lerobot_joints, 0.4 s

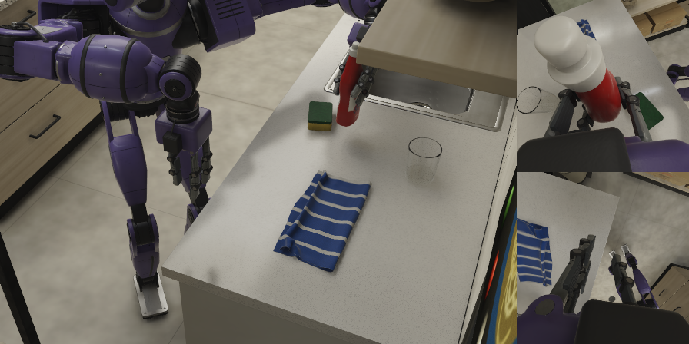R joints 141 60 -94 91 -66 87 -78, 607 -59 166, 0 0 -100, -68 -73 0, 40. L joints -23 72 69 113 128 -73 -49, 421 414 158, 47 -61 -64, -79 -61 0, 46. Torso joints 376. Camera 1619 -305 1068, -71 28 -65, 37 93 0
{"right_j1.pos": 141.4, "right_j2.pos": 59.6, "right_j3.pos": -94.1, "right_j4.pos": 91.4, "right_j5.pos": -65.9, "right_j6.pos": 87.4, "right_j7.pos": -78.1, "right_grip.pos": 31, "left_j1.pos": -22.6, "left_j2.pos": 72.5, "left_j3.pos": 68.6, "left_j4.pos": 113.0, "left_j5.pos": 127.6, "left_j6.pos": -73.4, "left_j7.pos": -49.1, "left_grip.pos": 36, "t1.pos": 375.9}

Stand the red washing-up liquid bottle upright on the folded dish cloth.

{"right_j1.pos": 141.6, "right_j2.pos": 59.7, "right_j3.pos": -94.1, "right_j4.pos": 91.6, "right_j5.pos": -65.9, "right_j6.pos": 87.5, "right_j7.pos": -78.0, "right_grip.pos": 31, "left_j1.pos": -20.6, "left_j2.pos": 85.7, "left_j3.pos": 64.4, "left_j4.pos": 111.9, "left_j5.pos": 127.4, "left_j6.pos": -62.2, "left_j7.pos": -40.6, "left_grip.pos": 28, "t1.pos": 375.1}
